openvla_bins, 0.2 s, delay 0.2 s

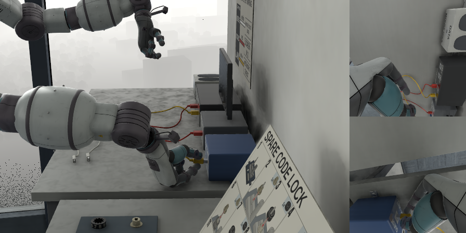R 52 117 1309, 68 -8 73, -15 96 25, 0, tips 24 43 153, 24 71 154, 8 56 79. L -58 -254 1902, 43 44 -79, 30 -89 -33, 13, tips 21 -35 153, 23 -81 155, 8 -55 93. Base. Camera 556, -1 -95 -31

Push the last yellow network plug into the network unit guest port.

128 128 128 128 128 128 0 129 133 126 129 124 126 128 128 128 128 128 128 128 128 128 27 128 128 128 128 128 128 128 128 128 128 128 128
